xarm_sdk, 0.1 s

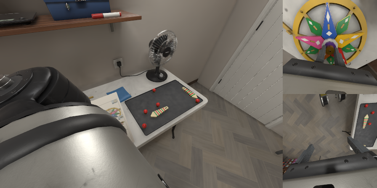R 385 -121 1201, 0 0 -100, 0 100 0, 110. L -70 684 811, 0 0 -100, -92 -40 0, 27. Base. Head 49 46. Camera 93 60 1330, 46 52 -72, 75 -66 0
right.set_servo_cartesian([384.6, -120.9, 1201.0, 180.0, 0.0, 180.0])
right.set_gripper_position(850)
left.set_servo_cartesian([-70.0, 683.6, 811.3, -179.9, -0.1, -66.3])
left.set_gripper_position(206)
base.move(0.0, 0.0, 0.0)
head.move(48.7, 45.9)

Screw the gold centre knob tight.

right.set_servo_cartesian([384.6, -120.3, 1201.1, 180.0, 0.0, 180.0])
left.set_servo_cartesian([-70.0, 683.6, 807.3, -179.9, -0.1, -67.8])
left.set_gripper_position(1)
base.move(-0.1, 0.1, 0.0)
head.move(48.6, 45.9)
